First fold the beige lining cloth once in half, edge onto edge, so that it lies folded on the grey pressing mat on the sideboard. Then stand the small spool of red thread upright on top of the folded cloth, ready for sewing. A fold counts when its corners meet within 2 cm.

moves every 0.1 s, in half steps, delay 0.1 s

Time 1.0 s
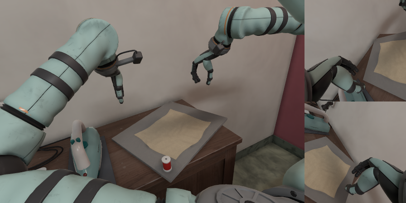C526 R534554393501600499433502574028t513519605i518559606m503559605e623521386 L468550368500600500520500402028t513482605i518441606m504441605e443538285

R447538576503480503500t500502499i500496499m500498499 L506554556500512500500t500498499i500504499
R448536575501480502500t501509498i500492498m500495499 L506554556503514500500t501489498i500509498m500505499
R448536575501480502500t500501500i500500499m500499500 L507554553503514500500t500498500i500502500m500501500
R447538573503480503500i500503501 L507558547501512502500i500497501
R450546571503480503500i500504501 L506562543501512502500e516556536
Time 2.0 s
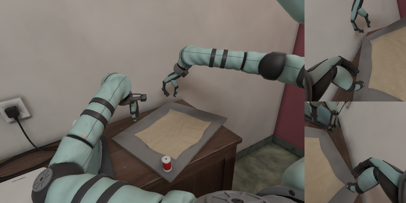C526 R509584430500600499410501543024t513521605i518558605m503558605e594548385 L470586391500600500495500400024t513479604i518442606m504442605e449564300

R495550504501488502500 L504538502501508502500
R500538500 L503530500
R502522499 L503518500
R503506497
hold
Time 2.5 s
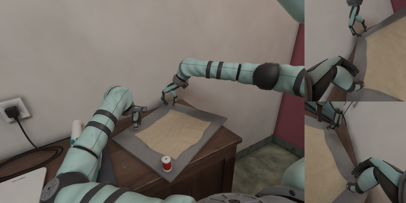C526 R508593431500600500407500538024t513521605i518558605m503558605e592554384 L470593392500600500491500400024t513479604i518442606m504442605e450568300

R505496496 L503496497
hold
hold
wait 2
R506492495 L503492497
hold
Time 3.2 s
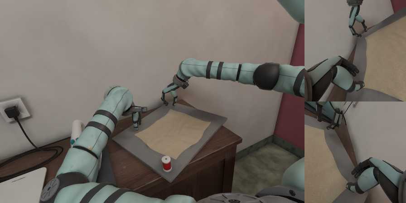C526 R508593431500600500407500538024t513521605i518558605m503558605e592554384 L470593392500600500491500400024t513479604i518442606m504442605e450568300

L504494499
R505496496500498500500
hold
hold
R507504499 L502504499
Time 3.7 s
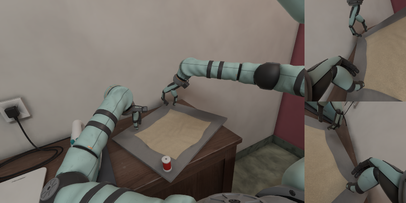C526 R508593430500600500407500537024t513521605i518558605m503558605e592554384 L471593392500600500491500400024t513479604i518442606m504442605e450568300

R510518502 L502518499
R510528502 L501530502
R508534501 L500534500
R507528499 L502526499
R506516498 L502516499
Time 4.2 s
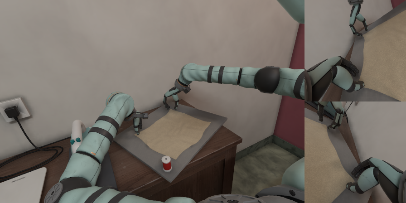C526 R510600431500600500407500537024t513521605i518558605m503558605e593557384 L470600392500600500491500400024t513479604i518442606m504442605e450571299

R505506496 L502506499
L503500497
hold
hold
R503500497 L503500500
R503504497 L503504500
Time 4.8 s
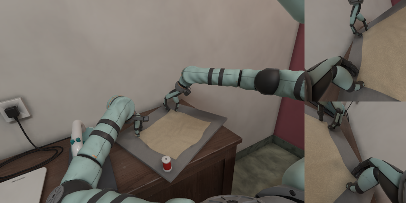C526 R510602431500600500407500537024t513521604i518558605m503557605e593559384 L470602392500600500491500400024t513479604i518442606m504442605e450573299

hold
L502504499
Rt501499500
hold
Rt501502500i500497500m500498500 Lt501498500i500504500m500503500
Rt501504500i500495500m500495500 Lt501496500i500506500m500505500
Li500506500m500505500
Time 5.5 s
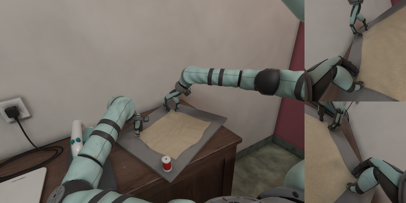C526 R510602431500600500407500537023t512522604i518557605m503557605e593559384 L470602392500600500491500400023t512479604i518443606m504443605e451573299

Rt501504500i500495500m500495500 Lt501495500i500507499m500505500
Rt501505500i500495500m500495500 Li500507499m500505500
Ri500495500m500495500 Lt501500500i500506500m500505500
Rt501501500i500494500m500495500 Li500505500m500505500
Ri500494500m500495500 Li500506500m500505500
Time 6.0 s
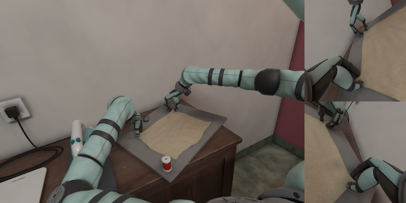C526 R510602431500600500407500537014t512523605i518550606m503549605e593559384 L471602392500600500491500400014t512478605i518452606m504451605e451573299

Ri500493500m500495500 Li500507499m500505500
Ri500493499m500495500 Li500507498m500505500
R504504499i500492498m500495500 Li500507498m500506500
Rm500495500 Lt501497500i500502500m500502500
Rt501506499i499497499m500499499 Lt501493499i499503499m500501499
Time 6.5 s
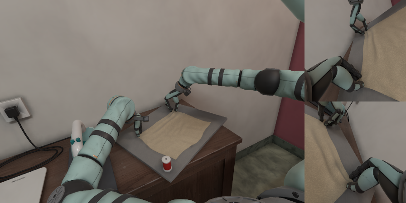C526 R510602431500600500407500537007t512522605i518542606m503542606e593559384 L470602392500600500491500400007t512478605i518460605m504459606e451573299

Rt501511498i499496498m500498498 Lt501488497i499506497m500502498
Rt502513497i499494497m500498498
Ri499495498 Lt501491498
R502502499 L501500502
R500496497 L503494500
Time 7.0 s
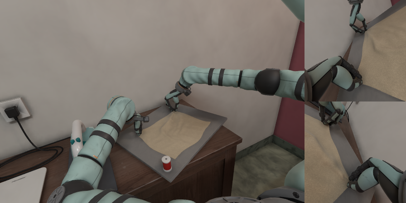C526 R510602431500600500407500537001t512526604i517537604m503540604e593559384 L471602392500600500491500400000t512472603i518463603m503461604e451573299

R502486496 L506484500
R505472493t501509498 L507470496
R509462489 L509460492i499503499
R515454487 L514456488
R518458484t501506498i500496498m500499500 L517458485
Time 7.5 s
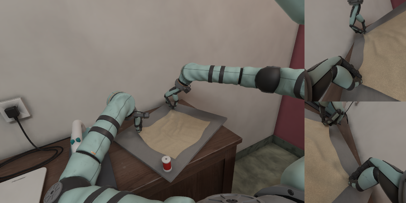C526 R510596430500600500407500537000t512530604i517538604m503539604e597556386 L472596391500600500491500400000t513470603i518463604m503461604e449569299

R512474489 L511472491
Ri500498499m500501500
hold
R503498497
Rt501500500i500501500m500501501
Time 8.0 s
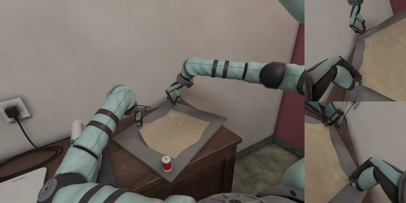C526 R512592429500600500407500537000t512531603i517539604m503539604e598555386 L473592390500600500491500400000t512470603i517463604m503461604e449567299

Ri499500500
Ri500499500
Ri500499500
R502500499t501498501i501503501m500504501 L500502500
R501504502t500494501i500512502m500512501 L500504500
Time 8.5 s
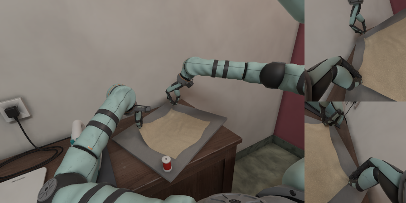C526 R512592428500600500407500537000t512531603i517540605m503540605e599555386 L473592390500600500491500400000t512470603i517463604m503461604e449567299

R500506503t500491501i501516501m500513500 L500506500
R500508503i500515501m500512500 L498506501
R498510501i500511499m500508500 L500506503
R500514500i500505499 L501506502
R502518499 L500506500
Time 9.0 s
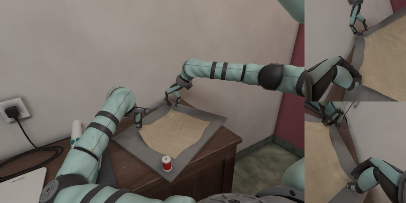C526 R511595430500600499407500537023t512522605i518557606m503557605e596556385 L472594391500600500491500400000t512470603i517463604m503461604e449569299

R504520499 L500506500
R504520499 L498506501
R503520497 L498506501
R503518497e493506498 L500504503
R503512497e493502498 L501504502
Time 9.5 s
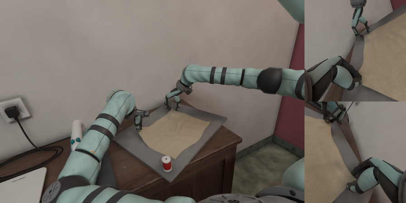C526 R511601430500600500407500537024t512521605i518558606m503558605e596559385 L472597391500600500491500400000t512470603i517463604m503461604e450570299

R503504497
hold
hold
L500498500
hold
Rt501500500
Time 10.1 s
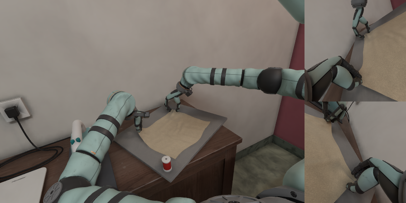C526 R511602430500600500407500537024t512521605i518557605m503557605e596559385 L471598392500600500491500400000t512470603i517463604m503461604e450571299

Rt501504500i500497500m500497500
Rt500506500i500494500m500495500
hold
Rt500506500i500493500m500495500
Rt500506500i500497500m500495500
Rt500506500i500498499m500495500
Rt500506500m500495500
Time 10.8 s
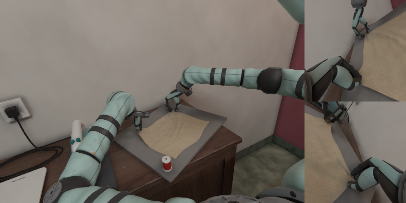C526 R511602430499600500407500537013t512527605i518554606m503551605e596559385 L471598392500600500491500400000t512470603i517463604m503461604e450571299

Rt500507499m500494500
Rt500508499m500494500
Rt500503499m500494499
Rt500503499m500499499
Rt501507498i500496499m501498499
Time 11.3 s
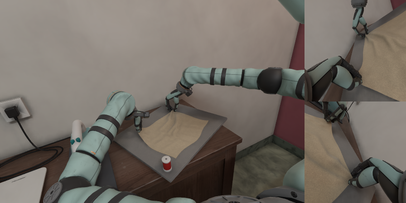C526 R511602430500600500407500537003t512532605i518553605m503544606e596559385 L471598392500600500491500400000t512470603i517463604m503461604e450571299

Rt501511497i500494499m501497499
hold
Rt501508497
Rt501509497
hold
R503496495 L503494497
R502486493 L503490497
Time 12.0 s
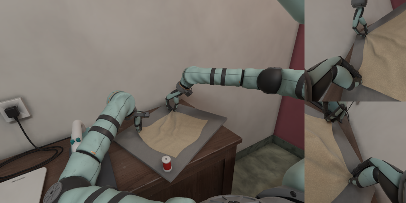C526 R511602430500600500407500537000t513534605i518550605m504544605e596559385 L471598392500600500491500400000t512470603i517463604m503461604e450571299

R505472493m500496498 L506484498
R509460489i499497499 L508478493
R514456485 L511472491
R517458485 L511472491
R512472489 L508482493
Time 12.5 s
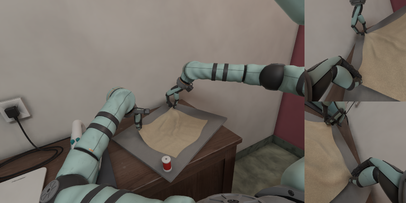C526 R512595428500600500407500537000t513536604i517549605m504544606e599555387 L472594391500600500491500400000t512470603i517463604m503461604e449568299

hold
L502498499
R502498499
hold
hold
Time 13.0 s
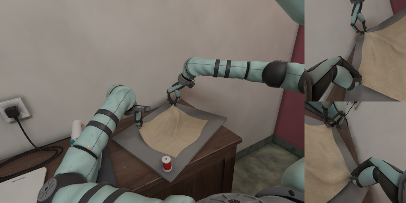C526 R513592427500600500407500537000t513536604i517549605m504544606e601554387 L473592390500600500491500400000t512470603i517463604m503461604e449567299

hold
hold
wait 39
R512490489503500503500 L514490488501500502500
R521482481504500505500 L526482478504500505500
R531482475504500505500 L538480467505500506500
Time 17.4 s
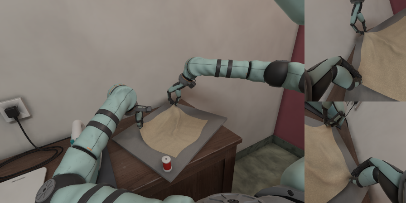C526 R514591426499600501407498537000t513536604i517549605m504544606e603554388 L475591388499600501491501400000t512470603i517463604m503461604e449567298

R536486468504500505500 L545484460504500505500
R538492467504500505500 L548492458504500505500
R538500467504500505500 L548500458504500505500e498510489
R538506464504500505500 L547506459504502505500
R538510464504500505500 L547510459503502503500
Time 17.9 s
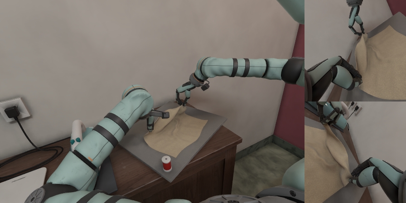C526 R523590418494600506407492537000t513536604i517549605m504544606e618554390 L486589378494600506491506401000t512470603i517463604m503461604e446566293

R538512467504500505500 L548512458503500503500
R536514468504500505500 L545514458504500505500
R535518470503500503500 L544516459504500505500
R533518468503500503500 L545518460504500505500
R530516471504500505500 L541518464504500505500
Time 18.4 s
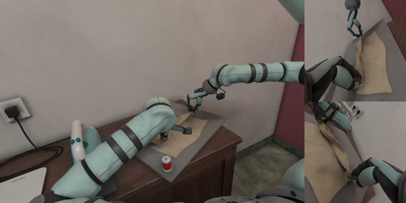C526 R534595408490599511408486537000t513536604i517549605m504544606e633558390 L500595365489599511491510401000t512470603i517463604m503461604e446569291

R526514478 L535514470503500503500
R520510483 L526510478
R512506487 L517506483
R508502493500500500500
L503498497
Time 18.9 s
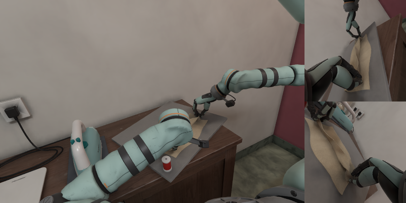C526 R538598404488599512408484537000t513536604i517549605m504544606e639560388 L505598360488598512491511401000t512470603i517463604m503461604e447572292

R500498497
R500498497
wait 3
R499498498
hold
hold
R502496499
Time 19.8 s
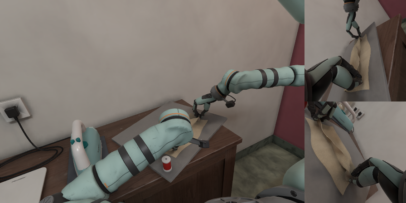C526 R538598404488599512408485537000t513536604i517549605m504544606e638561388 L505598360488599512491511401000t512470603i517463604m503461604e447572292

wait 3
R491484505501494502500 L495482504
R482470513502488499500 L486466512
R473464524502488499500 L476458521
R465464530502488499500 L470454529
R461466534502488499500 L465458533
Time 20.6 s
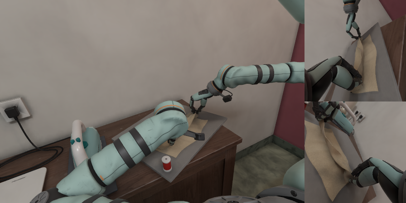C526 R534593407488599512406485530000t513536604i517549605m504544606e635558389 L502592363488599512491511401000t512470603i517463604m503461604e446568292

R459472536503488500500 L459462536
R461480534503488500500 L459472536
R464484532503488500500 L462478533501500502500
R471490525503492500500 L471484525
R480492517503496500500 L479488519
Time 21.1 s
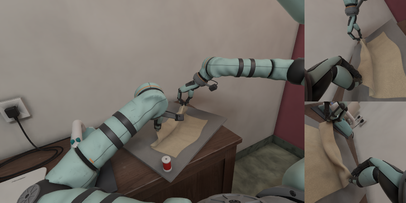C526 R523588417488599511403486518000t513536604i517549605m504544606e622556390 L492584373488599512490511401000t512470603i517463604m503461604e446563293

R491494508 L491492511
hold
hold
hold
hold
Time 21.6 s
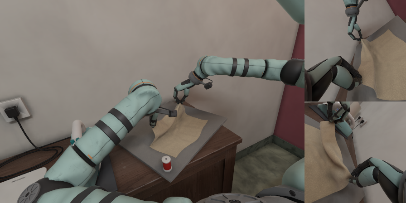C526 R520587420488598512402486516000t513536604i517549605m504544606e618556390 L489583376488598512490511401000t512470603i517463604m503461604e446563293

hold
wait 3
R511498491502492499500 L512498487e503510503
R520498483502484499500 L524498476
R527502476502482499500e521502500 L535502467
R530504471503482497500 L541506461
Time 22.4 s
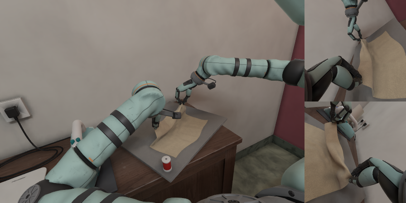C526 R522587418487598512401486509000t513536604i517549605m504544606e620556390 L492583373487598513491511401000t512470603i517463604m503461604e446563293

R532508469503482497500 L542514460
R530514471500484497500 L539524463
R527520473500484497500 L535530467
R524526476500482497500 L532534469
R520526480502482499500 L526534475
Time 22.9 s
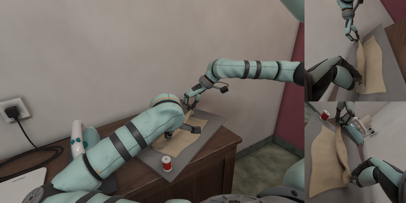C526 R530592410488598512401488492000t513536604i517549605m504544605e628558390 L502590363487598513491512401000t512470603i517463604m503461604e446565292

R515524484502484499500 L521532479
R509520489500488497500 L515526484
R506514492 L511518491
L506508495
hold
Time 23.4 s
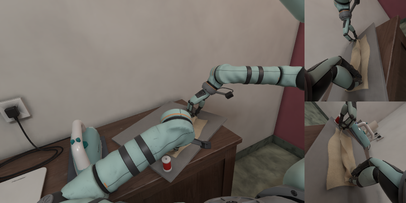C526 R533598407488599512402490482000t513536604i517549605m504544605e631562389 L506598359488598512491511401000t512470603i517463604m503461604e447571292

hold
L503498497
R503498497t500501499i500500499m500501499 Lt501502500i501495501m500493501
R503498497500502500500t500490500i501507500m500510500 L503498495t500512501i501480503m500482502
R505496496499504498500t499483500i501511500m500512499 L505496493499502498500t500519501i502472502m500473501
R507498496497508497500t499483501i500510501m500513500 L508496493496506495500t500517501i500479501m500480500
R510500494493514495500m500509500 L509498492493508495500i499485499m500486499
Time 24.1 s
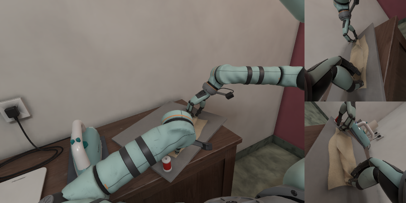C526 R534598407489599511402491484017t513526604i518557605m503553605e632562389 L507598358489599512489510401030t512483604i519441606m503440606e447571291

R515500490492516494500 L511498488492510494500t500505500
R521500487492518494500 L512496487493512492500m500497500
R525500486492520494500 L515494487492512491500
R525498483491518492500 L515488487491512492500
R528496483492516494500 L511474488492512494500
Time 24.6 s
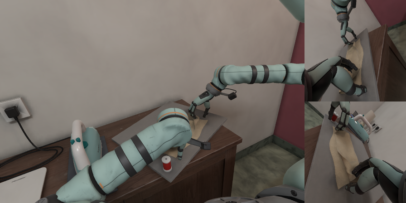C526 R538599404495600506400495500030t512518605i517561605m503560605e635560389 L510598355495600506481505402047t512490604i518431605m503431605e446570290

R527492482493512495500 L508462491492512494500
R525480483495510497500 L505458496493510495500
R521468487497508497500 L500454497499510498500
R512460492497504497500 L488448489500512500500e492474488
R506452498499502498500 L476446481500512500500
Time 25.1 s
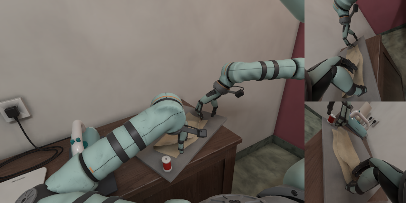C526 R545595400500600500401500512030t512518605i517561605m503560605e641553388 L511587353500600500469500405047t512490604i518431605m503431605e444561289

R507440502500502500500 L461464473500510500500
R514432509500502500500 L452488467500510500500
R526438520500504500500 L458506468500510500500
R538452531 L468516475500510500500
R543470537500502500500 L477514483
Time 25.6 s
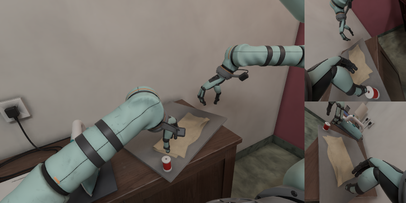C526 R550579403500600500401500515030t512518605i517561605m503560605e645545387 L500583346500600501459501409047t512490604i518431605m503431605e441557272

R542484535 L484510488498504501500
R534492529500502500500 L491504492
R524496519 L497500497
R514496509
hold
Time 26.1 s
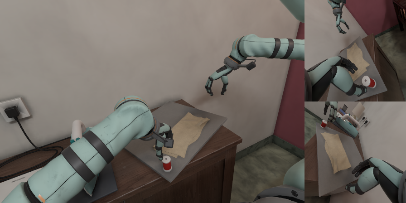C526 R558576411500600500401500516030t512518605i517561605m503560605e650545386 L497585344500600500457500410047t512490604i518431605m503431605e440557268

hold
hold
hold
L515498511503506497500
L531498523509512495500e506542540
L546500537510514494500
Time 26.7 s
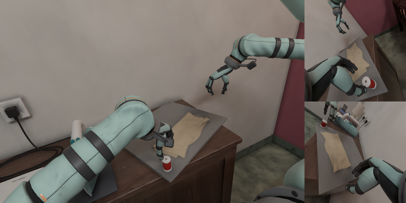C526 R558576411500600500401500516030t512518605i517561605m503560605e650544386 L498585345501600501455501411047t512490604i518431605m503431605e441558270

L557502546509514495500
L565508552509514495500
L563518551510514494500
L543538534512512495500
L522552513512512495500e524572497
